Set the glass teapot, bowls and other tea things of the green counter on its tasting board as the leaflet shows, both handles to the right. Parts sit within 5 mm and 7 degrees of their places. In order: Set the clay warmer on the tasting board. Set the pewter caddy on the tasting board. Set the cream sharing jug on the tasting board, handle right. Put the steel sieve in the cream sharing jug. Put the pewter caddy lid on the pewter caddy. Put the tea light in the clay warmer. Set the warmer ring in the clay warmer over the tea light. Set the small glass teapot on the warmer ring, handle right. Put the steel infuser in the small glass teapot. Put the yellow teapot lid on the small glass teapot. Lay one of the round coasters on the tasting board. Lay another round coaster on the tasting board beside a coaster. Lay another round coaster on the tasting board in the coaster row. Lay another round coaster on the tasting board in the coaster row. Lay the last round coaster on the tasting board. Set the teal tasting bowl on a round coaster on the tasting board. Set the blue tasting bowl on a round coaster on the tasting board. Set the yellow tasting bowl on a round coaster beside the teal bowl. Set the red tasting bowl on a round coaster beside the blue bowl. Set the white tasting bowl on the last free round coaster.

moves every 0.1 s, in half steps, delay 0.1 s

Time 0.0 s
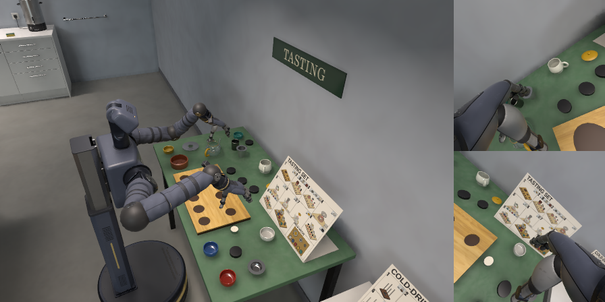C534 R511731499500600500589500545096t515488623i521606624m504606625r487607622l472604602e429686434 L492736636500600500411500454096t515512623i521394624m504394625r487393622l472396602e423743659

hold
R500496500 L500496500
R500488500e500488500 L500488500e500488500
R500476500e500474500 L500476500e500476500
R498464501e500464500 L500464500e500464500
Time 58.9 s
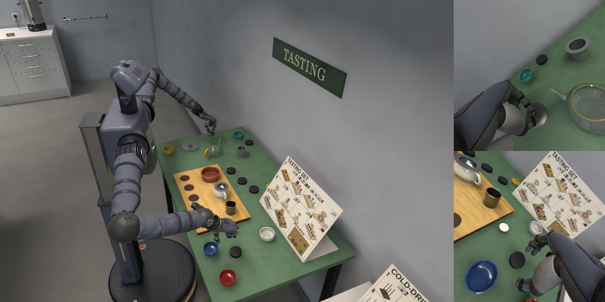C534 R501764479500600500580500560054t515512624i524581625m506581626r490540566l478539559e426682420 L478764702500600500407501462002t515465624i516443625m506455563r490457556l478458551e393664694

L520490395498514501500
L522496396498516501500
R500500500 L522498396500516500500
L521498394500516500500
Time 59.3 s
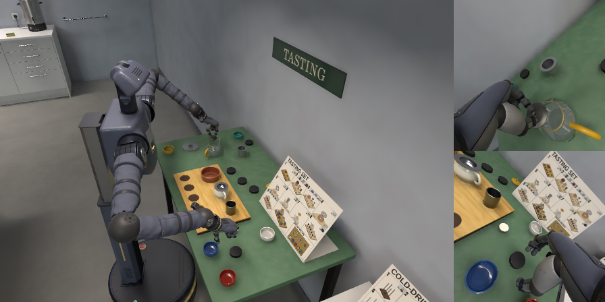C534 R501764479500600500580500560054t515512624i524581625m506581626r490540566l478539559e426682420 L482762679500600500404500473002t515465624i516443625m506455563r490457556l478458551e393674695

L521496392498516501500
L521496394500516500500
L521498394500516500500
L521496394500516500500
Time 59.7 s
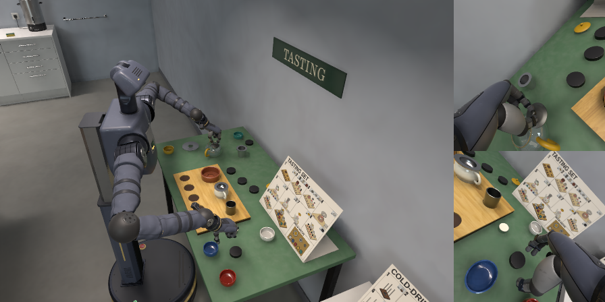C534 R501764479500600500580500560054t515512624i524581625m506581626r490540566l478539559e426682420 L486761656500600500401500484002t515465624i516443625m506455563r490457556l478458551e395697692

L521496394500516500500
L521498392500516500500
L521498392500516500500
L521496394500514500500
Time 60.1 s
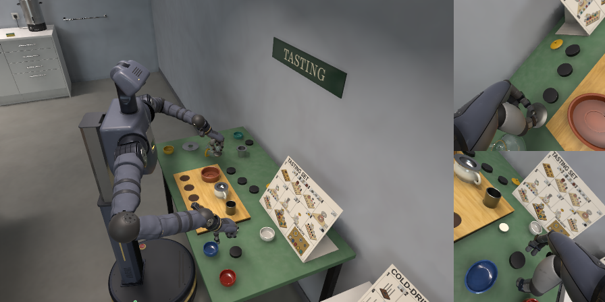C534 R501764479500600500580500560054t515512624i524581625m506581626r490540566l478539559e426682420 L491761630500600500400500497002t515465624i516443625m506455563r490457556l478458551e406717683

L521496394497514499500e566562445
L521498394497516499500e567552442
L521498394500516500500e569548437
L521496394500516500500
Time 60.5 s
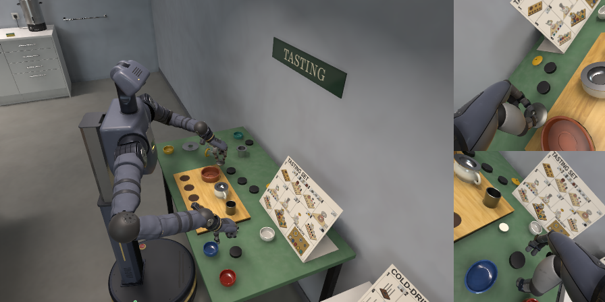C534 R501764479500600500580500560054t515512624i524581625m506581626r490540566l478539559e426682420 L495760610500600500400500507002t515465624i516443625m506455563r490457556l478458551e421730670

L521496394500516500500
L519498393500514500500
L519496393500514500500
L521496394499516498500
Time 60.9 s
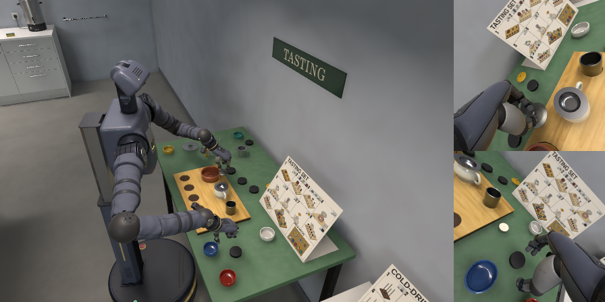C534 R501764479500600500580500560054t515512624i524581625m506581626r490540566l478539559e426682420 L500760587500600500402500518002t515465624i516443625m506455563r490457556l478458551e435737653

L521496394499516498500
L520496395500516500500e555502423
L520496397500514500500e551496425
L521496398497514499500
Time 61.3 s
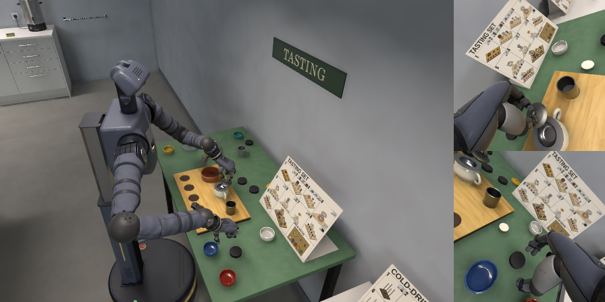C534 R501764479500600500580500560054t515512624i524581625m506581626r490540566l478539559e426682420 L504759564500600501405499530002t515465624i516443625m506455563r490457556l478458551e446738636

L519504408497514499500
L513518426500512500500
L509530449
L505538474499504498500
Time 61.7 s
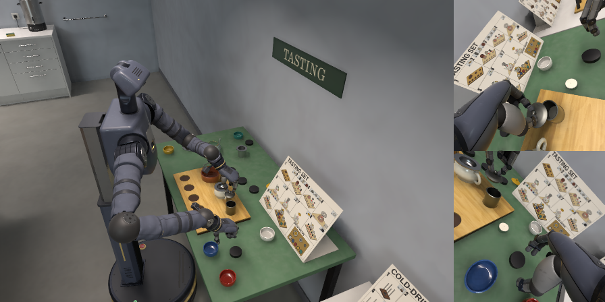C534 R501764479500600500580500560054t515512624i524581625m506581626r490540566l478539559e426682420 L508761545500600501408499539002t515465624i516443625m506455563r490457556l478458551e451737623

L501532491497502499500
hold
hold
L500500500
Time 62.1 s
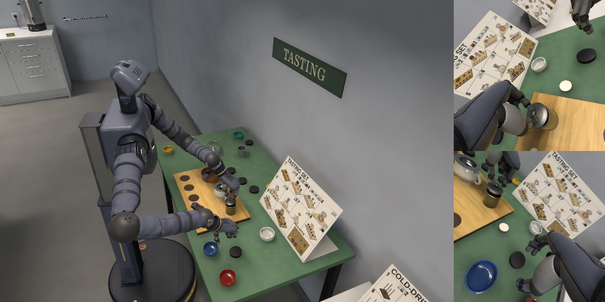C534 R501764479500600500580500560054t515512624i524581625m506581626r490540566l478539559e426682420 L508767543500600500408500540002t515465624i516443625m506455563r490457556l478458551e450739623

hold
L501504502
L501512502
L501518502
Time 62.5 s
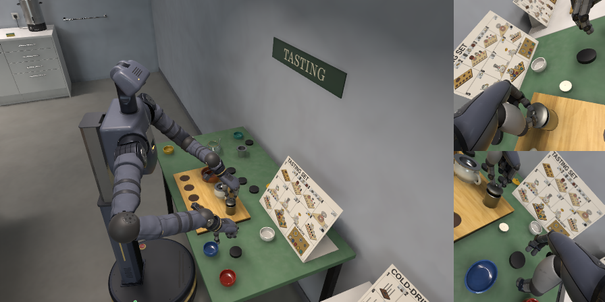C534 R501764479500600500580500560054t515512624i524581625m506581626r490540566l478539559e426682420 L508768543500600500408500540002t515465624i516443625m506455563r490457556l478458551e449739623

L501514502
L501510502
L500510500
L500508500
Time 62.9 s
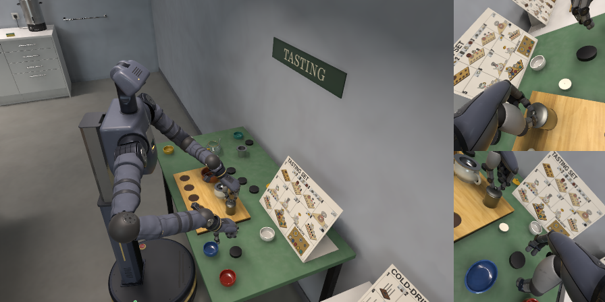C534 R501764479500600500580500560054t515512624i524581625m506581626r490540566l478539559e426682420 L508771543500600500408500540002t515465624i516443625m506455563r490457556l478458551e448740623

hold
hold
R506498519 Lt501491498i501510497
R513500542 L500496500t500497499i500503499
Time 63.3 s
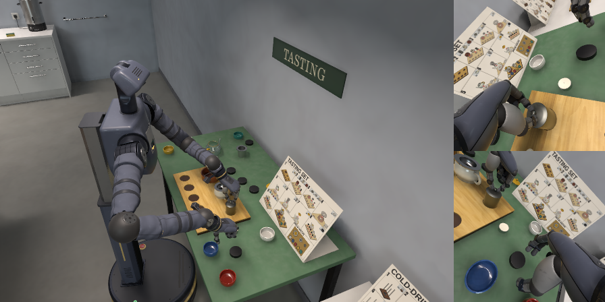C534 R501764479500600500580500560054t515512624i524581625m506581626r490540566l478539559e426684420 L508771543500600500408500540002t515465624i516443625m506455563r490457556l478458551e448740623

R519514568 L501474502t500501500i500499500
R524528585 L500450504t500500499i500500499
R527536593 L490432519500498500500t500501500i500499500e519482514
R529538592 L482430540500494500500t500505500i499494500m500500502r500501502l500501501
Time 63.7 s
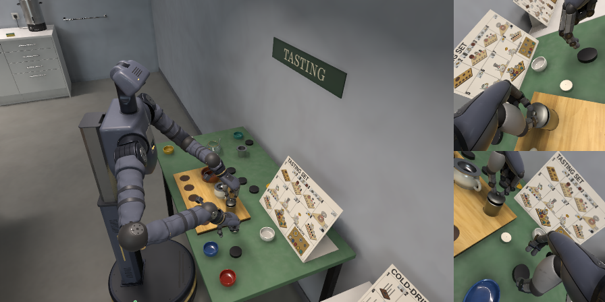C534 R506768495500600500580500560054t515512624i524581625m506581626r490540566l478539559e433705427 L508764544500600500408500539003t515466624i516442625m506455563r490457556l478458551e451738624

R526538591 L472452570500490500500t500514501i499485501m500502504r500502504l500502504
R523538583 L466482592501490502500t500516500i499482500m500503505r500501503l501502506
R515542559 L467502604501488502500t500512500m500501506r500501506l500500504
R508542531 L470508607501488502500m500500506l500500502
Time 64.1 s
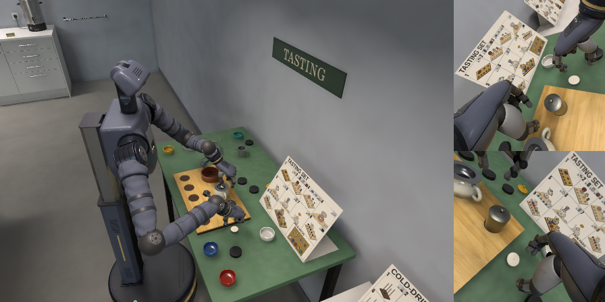C534 R512777513500600500580500560054t515512624i524581625m506581626r490540566l478539559e440722439 L502756560500600500406500533024t515480624i515426626m506457568r490459559l478460555e445738638

R502526510 L474510606501488502500m500499505l500500502
L478508604500488500500r500500502e445486587
Re502492495 L480508605502488499500r500500502e442478586
R500500500 L482510609503488501500m500500501l500500501e436474582
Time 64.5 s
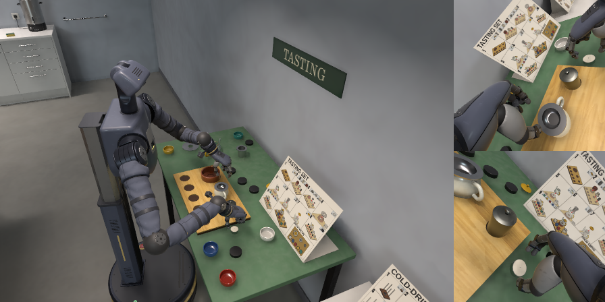C534 R512782515500600500580500560054t515512624i524581625m506581626r490540566l478539559e440724441 L497758586500600500403500523029t515484624i515423625m506457574r490459564l478460558e432736657

L482510609501488502500r500500502e432468577
L484510608500488500500l501500501e430460576
L483510606500488500500l501501501e430452572
L483510606500486500500
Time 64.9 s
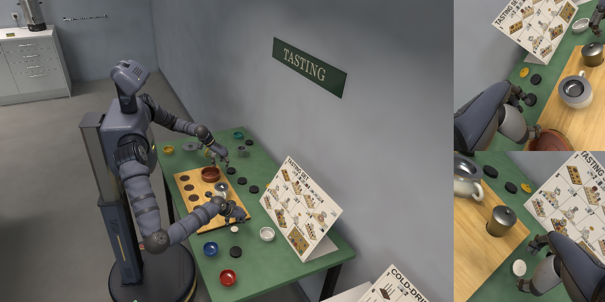C534 R512782515500600500580500560054t515512624i524581625m506581626r490540566l478539559e441724441 L493760609500600500401500514029t515484624i515422625m506457574r490459566l479460559e417727674

L481508607500486500500
L479508608500488500500
L477508607500488500500
L474510606500488500500
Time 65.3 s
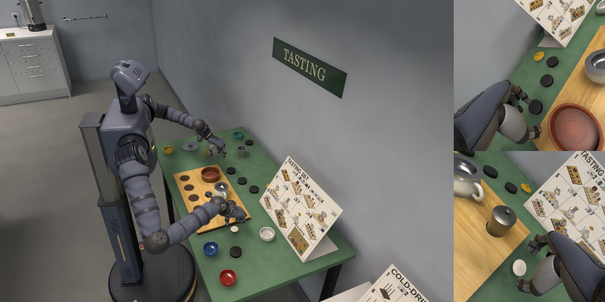C534 R512782515500600500580500560054t515512624i524581625m506581626r490540566l478539559e441724441 L489762633500600500400500504029t515484624i515422625m506457574r490459566l479461559e402712686

L469510603500488500500
L464508603501486502500
L459508601501486502500
L456508598500488500500
